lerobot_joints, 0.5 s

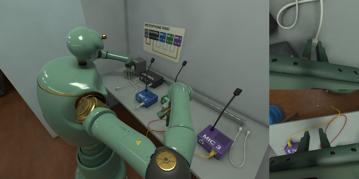R joints 130 70 -115 123 134 -106 64, 408 -323 999, 0 0 -100, -32 95 0, 27. L joints 81 69 -86 96 100 -95 131, 486 456 843, 5 17 -98, -96 30 0, 15. Torso joints 282. Base. Camera 104 -593 1507, 31 74 -60, 92 -40 -2
{"right_j1.pos": 129.7, "right_j2.pos": 70.2, "right_j3.pos": -115.3, "right_j4.pos": 122.5, "right_j5.pos": 133.6, "right_j6.pos": -105.8, "right_j7.pos": 64.5, "right_grip.pos": 24, "left_j1.pos": 80.6, "left_j2.pos": 69.1, "left_j3.pos": -85.8, "left_j4.pos": 95.5, "left_j5.pos": 100.1, "left_j6.pos": -94.6, "left_j7.pos": 130.5, "left_grip.pos": 13, "t1.pos": 281.9, "forward.pos": 0.0, "left.pos": 0.0, "turn_left.pos": 0.0}

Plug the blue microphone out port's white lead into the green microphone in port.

{"right_j1.pos": 129.6, "right_j2.pos": 70.1, "right_j3.pos": -115.3, "right_j4.pos": 122.5, "right_j5.pos": 133.5, "right_j6.pos": -105.7, "right_j7.pos": 64.4, "right_grip.pos": 24, "left_j1.pos": 86.1, "left_j2.pos": 68.4, "left_j3.pos": -85.5, "left_j4.pos": 116.5, "left_j5.pos": 107.4, "left_j6.pos": -106.7, "left_j7.pos": 143.3, "left_grip.pos": 5, "t1.pos": 282.0, "forward.pos": -0.1, "left.pos": 0.0, "turn_left.pos": 0.0}
